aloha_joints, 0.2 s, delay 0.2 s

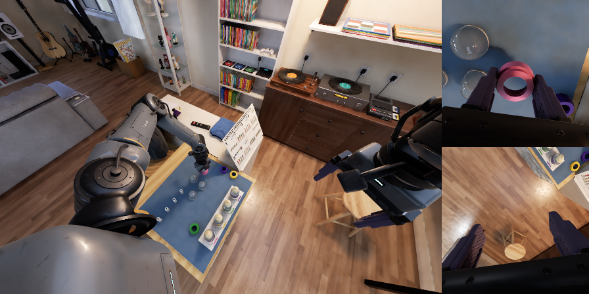R joints 150 -7 -130 86 -43 63 -172, 461 47 1424, 0 0 -100, 0 100 0, 94. L joints 56 74 -115 88 -31 -7 34, 278 522 846, 1 0 -100, 93 36 0, 52. Torso joints 773. Base. Camera 191 66 1736, 25 53 -81, 91 -42 0
[0.970, 1.287, -2.005, 1.533, -0.545, -0.123, 0.587, 0.55, 2.622, -0.120, -2.268, 1.496, -0.755, 1.096, -3.004, 1.00, 0.773, 0.000, 0.000, 0.000]

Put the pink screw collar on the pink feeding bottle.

[0.989, 1.383, -1.956, 1.866, -0.624, -0.313, 0.699, 0.46, 2.623, -0.121, -2.268, 1.495, -0.756, 1.097, -3.004, 1.00, 0.773, 0.000, 0.000, 0.000]
